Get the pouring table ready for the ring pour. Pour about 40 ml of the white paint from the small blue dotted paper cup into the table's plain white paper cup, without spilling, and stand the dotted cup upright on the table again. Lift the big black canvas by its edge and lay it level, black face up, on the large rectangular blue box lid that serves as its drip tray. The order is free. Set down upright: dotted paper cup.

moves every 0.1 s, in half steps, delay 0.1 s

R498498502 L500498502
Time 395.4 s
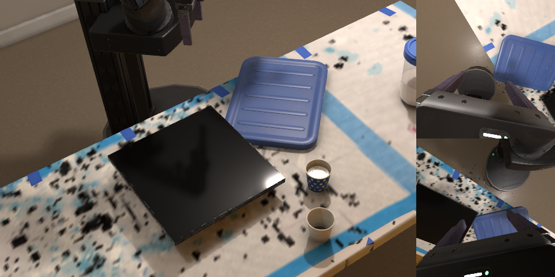C545 R470742602500600500524500597110e403660652 L533750672500600500476500403110e477664733

R498502502500502498500
R496506499501506492500
R493514495505512487500
R487520492506518481500
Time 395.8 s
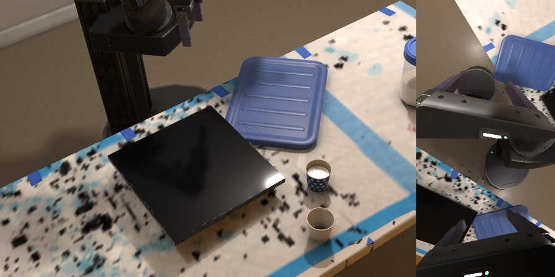C545 R469744601505600502528497596110e402660654 L533750672500600500476500403110e477664733

R486524489507522475500 L498500502
R484524489509522473500
R484524487509522473500
R486524487507524473500
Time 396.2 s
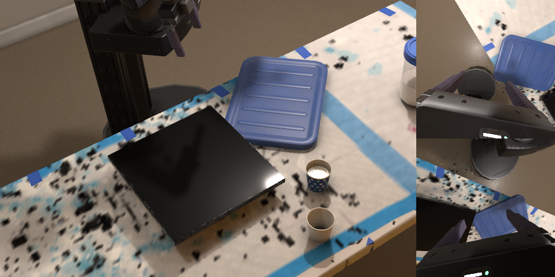C545 R466749598525597505542484589110e397662658 L533750672500600500476500403110e477664733

R486524487507524473500
R486524485509524475500
R486524485509524475500
R488526486509524473497
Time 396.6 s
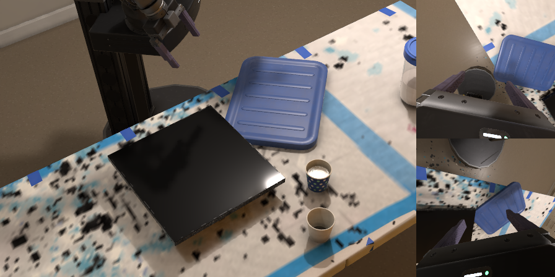C545 R463755595545589505553469579110e393664660 L533750672500600500476500403110e477664733

R486526485509524473500
R484524485509524475494
R487526483509524473500
R487530481509524473496
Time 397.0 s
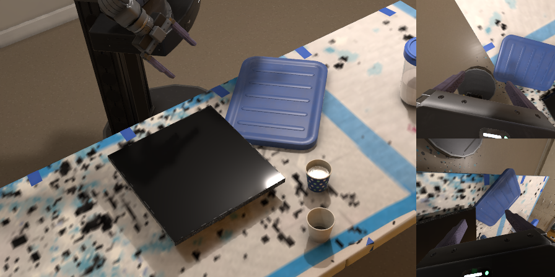C545 R460761591563577501558452566104e388666657 L533750672500600500476500403110e477664733

R485532483509522475500
R485530483511522476495
R485530481511522474500
R486530479511524474493
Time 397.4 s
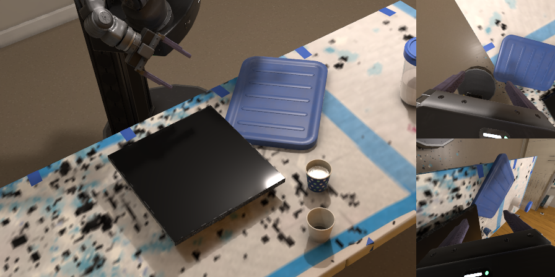C545 R457768586577563495556435551095e381671650 L533750672500600500476500403110e477664733

R483530481511524474500
R481532480513522474491
R481534480513522474500
R483536481513522474491
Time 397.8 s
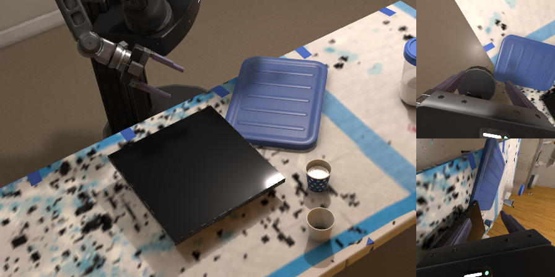C545 R454775582587548487549422538079e372679645 L533750672500600500476500403110e477664733

R483538481515520474500
R480540478515520476492
R480540478515520476500
R484538479513520474492
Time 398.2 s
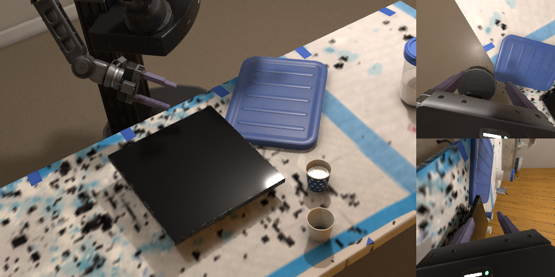C545 R450785577592530476534408520063e357702642 L533750672500600500476500403110e477664733

R487538481513520474500
R487538481515520474497
R493540482515520476500
R503540486512520478500e487580504
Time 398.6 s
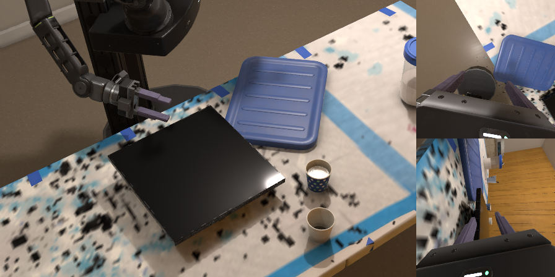C545 R447794572592513464517402506052e350722643 L533750672500600500476500403110e477664733

R506534491510516481500e495562495
R505526495506510487500e500542488
R504516499505506493500e501524492
hold
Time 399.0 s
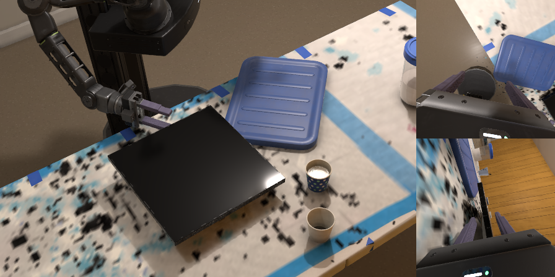C545 R448800571590505457505400499052e350733641 L533750672500600500476500403110e477664733

hold
hold
hold
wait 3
R501496504
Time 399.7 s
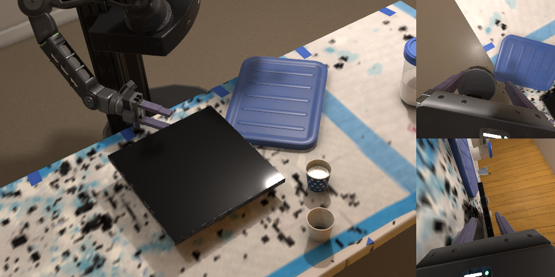C545 R448800571590505457506400499052e350733642 L533750672500600500476500403110e477664733

hold
R500498502
hold
R502498500
R513498496e502504490
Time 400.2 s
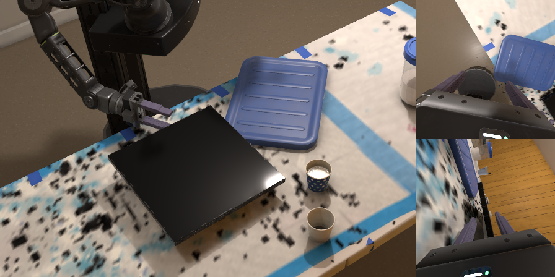C545 R449800571590506457506400499052e350732642 L533750672500600500476500403110e477664733

R524498492500500500497e504502480
R535500488500500500507e508504467
R543500486500500500505e507508463
R546500484500502502500e512508459
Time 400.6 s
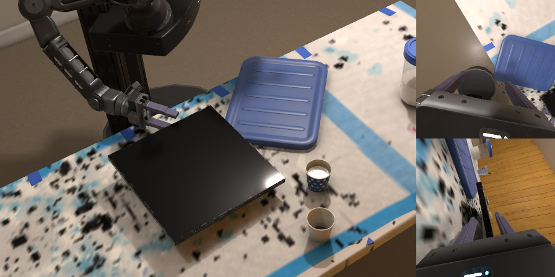C545 R456800568590505457506400499049e351734635 L533750672500600500476500403110e477664733

R543500486e510508465
R534500490e509508473
R526498493e508504477
R513498496e504502489
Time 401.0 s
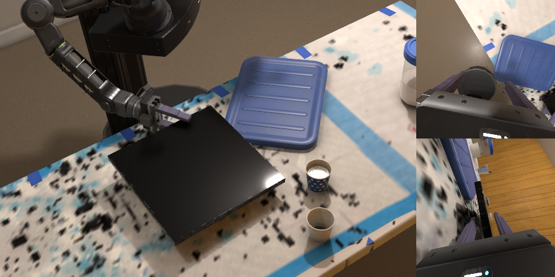C545 R463800565590506456506400499047e353735628 L533750672500600500476500403110e477664733

Re500504500
hold
R500498502502500500460
R500500502502500500460
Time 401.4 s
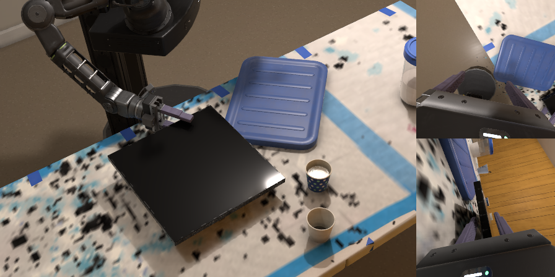C545 R464800564590507456506400498047e353736628 L533750672500600500476500403110e477664733

R500498502500500500460
hold
R500498502498500500460
hold
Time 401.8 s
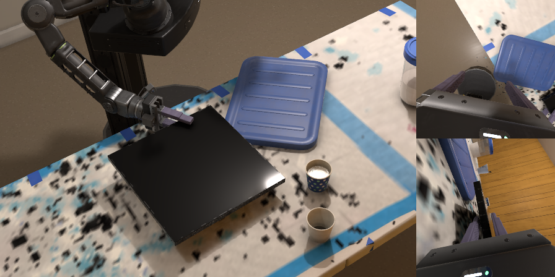C545 R464800564590506456506400498023e353736628 L533750672500600500476500403110e477664733

hold
hold
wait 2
R500486500
R500470500
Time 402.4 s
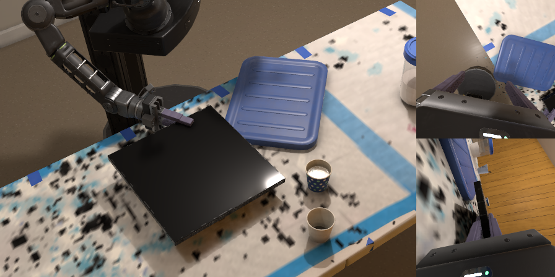C545 R464800564590506456506400498018e353735628 L533750672500600500476500403110e477664733

R502452500
R502442500
R500450502
R500462502
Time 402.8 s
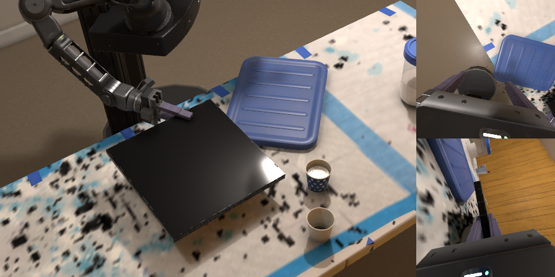C545 R464792564589508456507400496018e353728630 L533750672500600500476500403110e477664733

hold
R502490500
hold
R500496502
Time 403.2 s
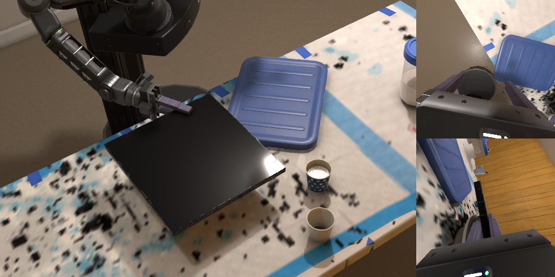C545 R464787564590507456507400497018e353725631 L533750672500600500476500403110e477664733

R500498502494500499500
hold
R504496511494496499500
R510498524494492499500
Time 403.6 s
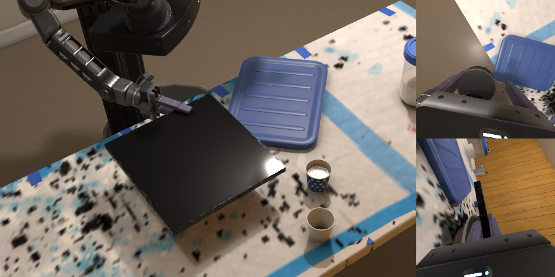C545 R464787564590507456507400498018e353726631 L533750672500600500476500403110e477664733

R518500544496484497500
R529504564496476497500e514486468
R538506578496472497500
R542508589496468497500
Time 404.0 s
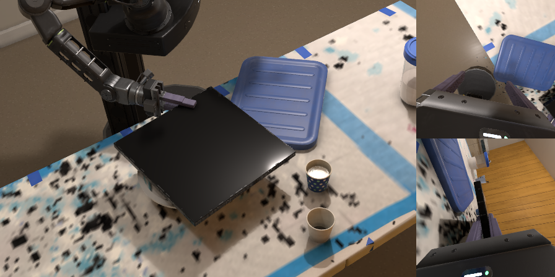C545 R469789575595506470506400499018e356723625 L533750672500600500476500403110e477664733

R545508596496466497500
R547508596496466497500
R545508596497468495500e525514454
R541508595497468495500e531520451
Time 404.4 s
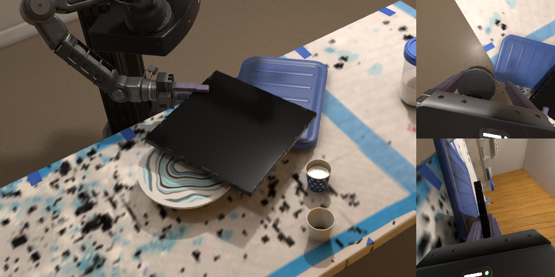C545 R480791595600504496504400500018e361724615 L533750672500600500476500403110e477664733

R542510593497466495500e531524451
R542510593497466495500e535532452
R542510591497468495500e539536452
R539510589497468495500e541538455
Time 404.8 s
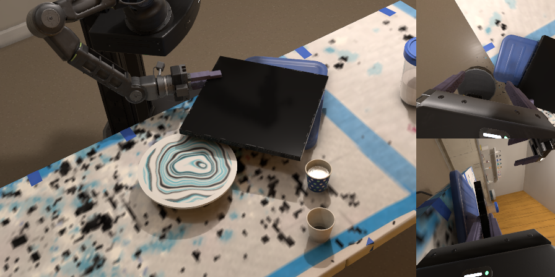C545 R489794616598502522502400500018e369729603 L533750672500600500476500403110e477664733

R529518573498474500500
R520532548499484504500
R509536526499492504500
R504532511499498504500
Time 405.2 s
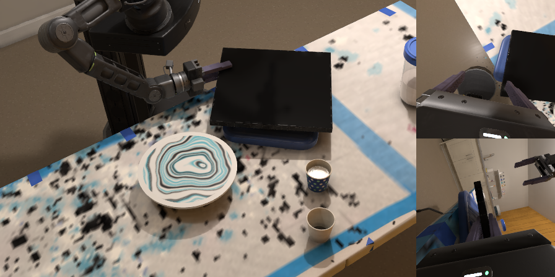C545 R496800629592505539505400499018e376735596 L533750672500600500476500403110e477664733

R501522504501500504540
R500510502502500500540
R498502502500500498540
R498498500500500500540
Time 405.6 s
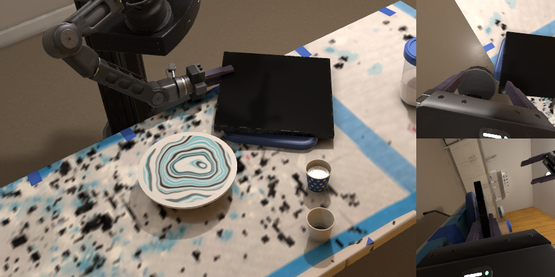C545 R496804630592506539507400498021e377738596 L533750672500600500476500403110e477664733

R500498500500500500540
R500498502500500500540
R500498502500500500535
hold
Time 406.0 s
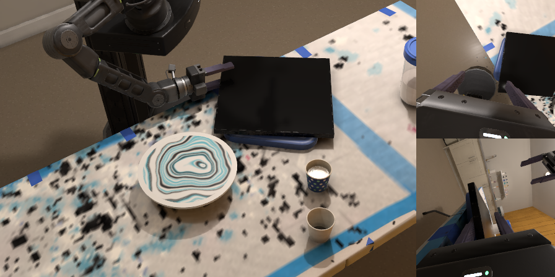C545 R496804630592506540508400498058e377738596 L533750672500600500476500403110e477664733

hold
hold
hold
hold
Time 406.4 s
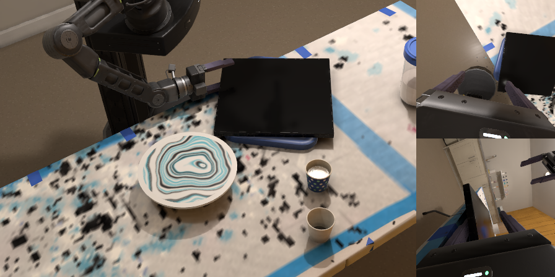C545 R496804629592506539508400498079e377738596 L533750672500600500476500403110e477664733

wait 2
R483498495
R466496488
R450498483
R443498479
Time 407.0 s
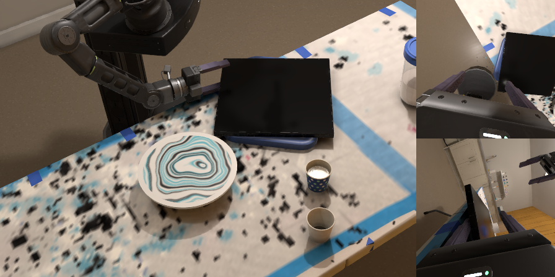C545 R489804627592506539508400498079e375733597 L533750672500600500476500403110e477664733

R445496480e473472524
R452490483e468480531
R464468485e472470531
R473446483500502500500
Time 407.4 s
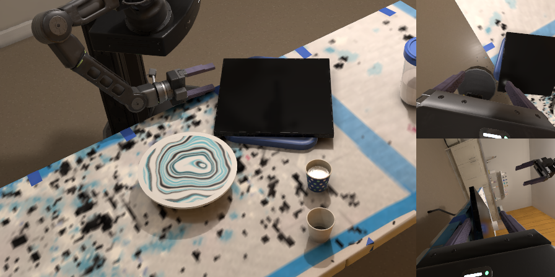C545 R479801623592506539508400498079e369727604 L533750672500600500476500403110e477664733

R483432470501506508500
R493428452503512517500
R500436437504518521500
R503446427505522525500e539390530
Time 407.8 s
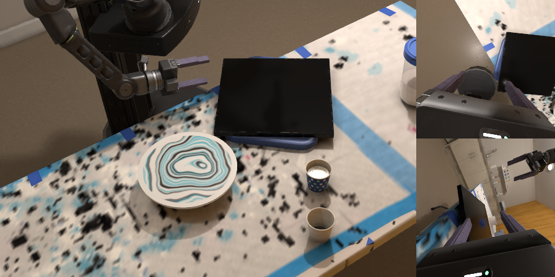C545 R476786612593517532519402495079e371704610 L533750672500600500476500403110e477664733

R506452422507524526500e552394528 L500498502
R508456422508526524505e557406531
R514460423508528522500
R518464426510530520503
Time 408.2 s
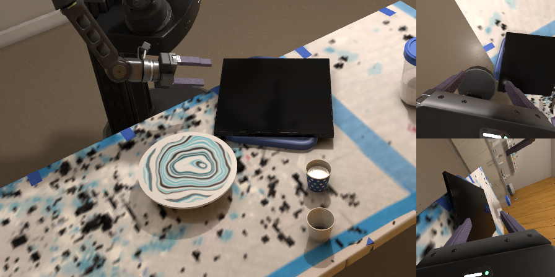C545 R478777596593534516537408484080e384682617 L533750672500600500476500403110e477664733

R521470431511532516500
R524474435509534516500
R524478437510534514500
R525484440510534514503
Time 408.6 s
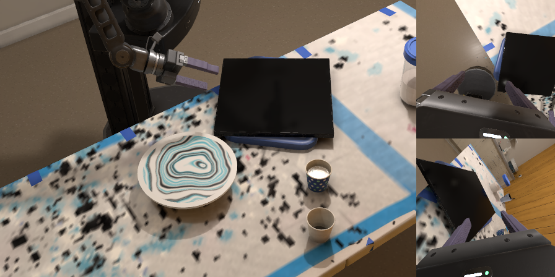C545 R482772581589546499543416467082e398670622 L533750672500600500476500403110e477664733

R527484442510534512500
R527486444510536512505
R529486444510536512500
R531486445510536510506
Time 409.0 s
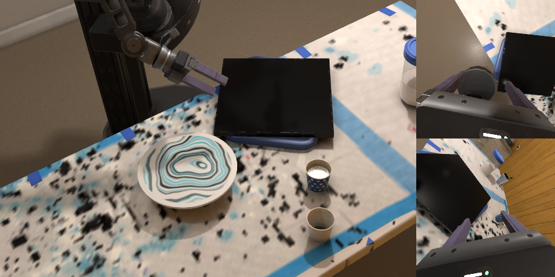C545 R488770570582554484541423451087e402667625 L533750672500600500476500403110e477664733

R533486445513534506500
R535488443513534505500
R539490444514534501500
R542492447517534497500
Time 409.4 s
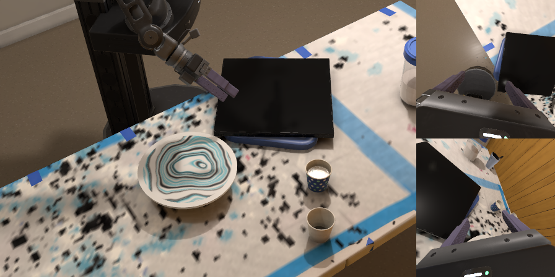C545 R496768556573561469528432432089e410665623 L533750672500600500476500403110e477664733

R544496451518534493500
R545498453518532491503
R546498458517530487500
R548498462515528483500
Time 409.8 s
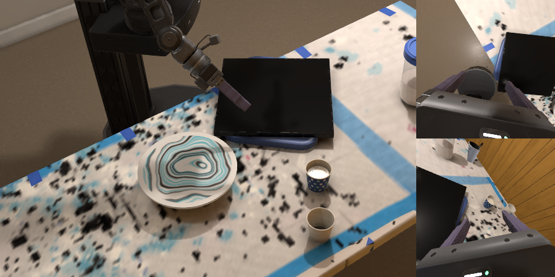C545 R506768546569562461506442419092e430664622 L533750672500600500476500403110e477664733

R548500462516526479500
R547502464517524477500
R549504468517522475500
R548504472515520472500
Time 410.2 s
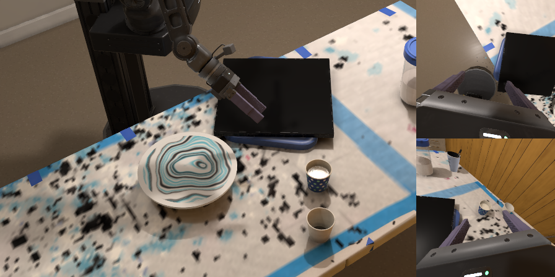C545 R517770538571555457482454413092e448669620 L533750672500600500476500403110e477664733

R547504474513520472500
R547504474514520470500
R545504476514520470500
R543504475513518472500
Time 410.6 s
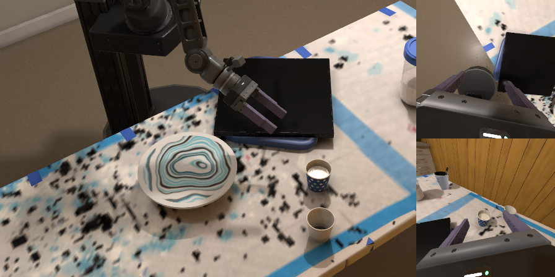C545 R528772531575545451461471413092e459676616 L533750672500600500476500403110e477664733

R545504476513518472500
R544506473514520470500
R541506475513518472500
R536504480511516476500
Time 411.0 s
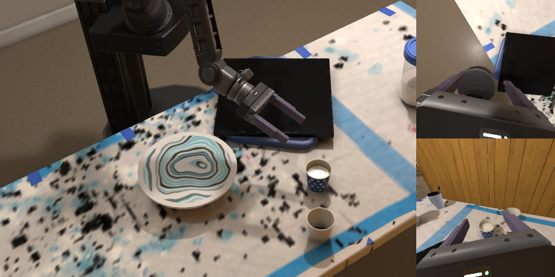C545 R538774525576534445445490417092e467685613 L533750672500600500476500403110e477664733

R527500487508512481500
R518498491506508487500
R507496495
R502498502500502498500
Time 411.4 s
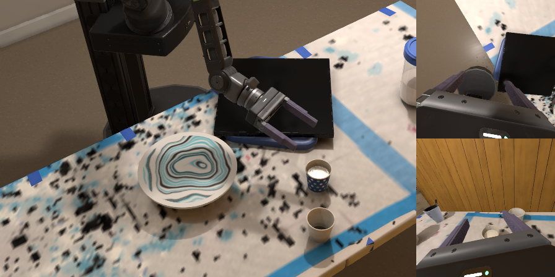C545 R542775522576529442439500421092e470688611 L533750672500600500476500403110e477664733

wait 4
R498496502
hold
R498496502
hold
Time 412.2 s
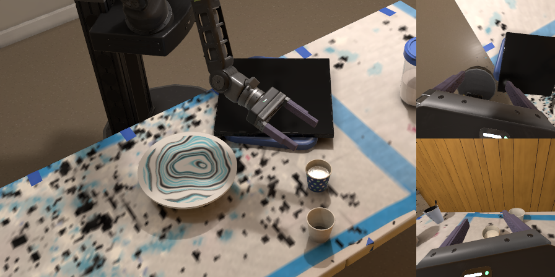C545 R542774523576529442439500421092e470688611 L533750672500600500476500403110e477664733

hold
R500500502 L498502502
R500510502e506516503 L498512502e500514500
R498524502e503530505 L499526504e500530500
R499536504e502540502 L499538504e500540500
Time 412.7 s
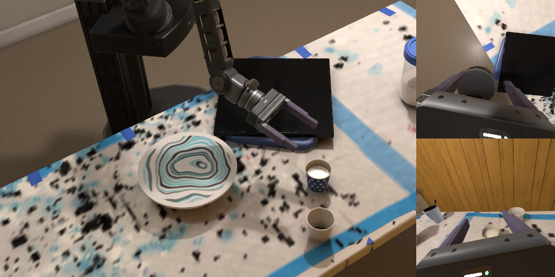C545 R542778523576529442439500421092e471692612 L533753672500600500476500403110e477667733

R498544502e504546499 L498546502e502542498
R498550502e505550497 L498550502e503542496
R498544502e502546498 L500546502e500542498
R500536502e500542500 L500540502e500542500
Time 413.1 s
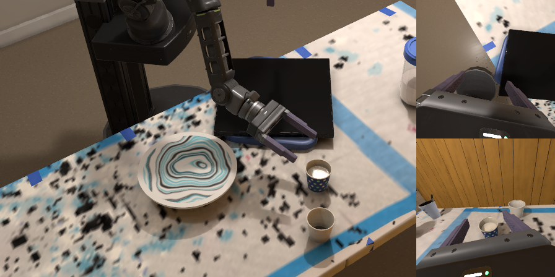C545 R542789523576529441439500421092e471702611 L533764672500600500476500403110e477676733

R500534502e500540500 L497538504e500542500
R500538502e500542500 L497540504e500542500
R500540502e502544500 L498540502e500542498
R498540502e502542500 L500538502e502542498
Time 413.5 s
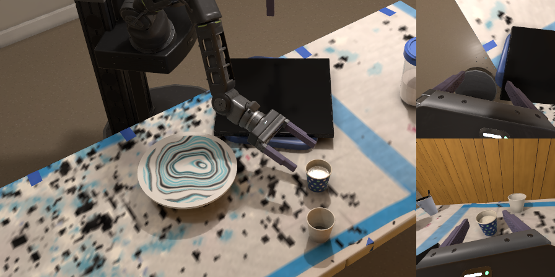C545 R542798523576529442439500421092e471711611 L533773672500600500476500403110e477686733

R497534504e500538500 L500536502e500540500
R497534504e500538500 L500538502e500540500
R500530502e498536502 L498532502e500540500
R500522502e495528503 L498522502e500536502
